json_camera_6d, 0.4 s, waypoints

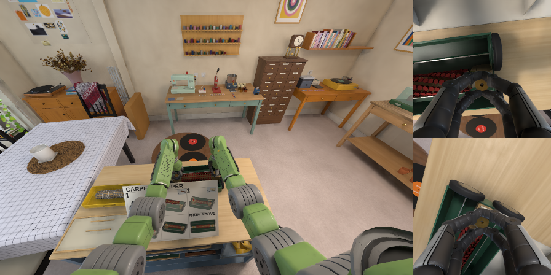R 56 222 872, 0 76 65, 56 54 -63, 0, tips 19 -4 146, 18 3 145, -18 4 146, -18 -2 145. L -187 238 854, 0 76 65, -100 -3 4, 0, tips 19 3 145, 18 -5 146, -18 -5 146, -18 5 146. Base. Camera 1703, 0 -76 -65
{"right": {"position": [0.056, 0.222, 0.872], "rotation": [0.829, -0.364, 0.425, 0.559, 0.541, -0.628], "gripper": 0.000, "thumb": [0.019, -0.004, 0.146], "index": [0.018, 0.003, 0.145], "middle": [-0.018, 0.004, 0.146], "ring": [-0.018, -0.002, 0.145]}, "left": {"position": [-0.187, 0.238, 0.854], "rotation": [-0.049, 0.649, -0.759, -0.999, -0.033, 0.036], "gripper": 0.000, "thumb": [0.019, 0.003, 0.145], "index": [0.018, -0.005, 0.146], "middle": [-0.018, -0.005, 0.146], "ring": [-0.018, 0.005, 0.146]}, "base": [0.000, 0.000, 0.000]}

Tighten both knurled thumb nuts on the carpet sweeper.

{"right": {"position": [0.057, 0.223, 0.871], "rotation": [0.947, 0.210, -0.242, -0.321, 0.618, -0.718], "gripper": 0.000, "thumb": [0.019, 0.009, 0.139], "index": [0.018, -0.017, 0.134], "middle": [-0.018, -0.017, 0.134], "ring": [-0.018, 0.018, 0.133]}, "left": {"position": [-0.187, 0.237, 0.853], "rotation": [-0.825, 0.366, -0.431, -0.566, -0.538, 0.625], "gripper": 0.000, "thumb": [0.019, -0.010, 0.138], "index": [0.018, 0.016, 0.134], "middle": [-0.018, 0.017, 0.134], "ring": [-0.018, -0.017, 0.133]}, "base": [0.000, 0.000, 0.000]}
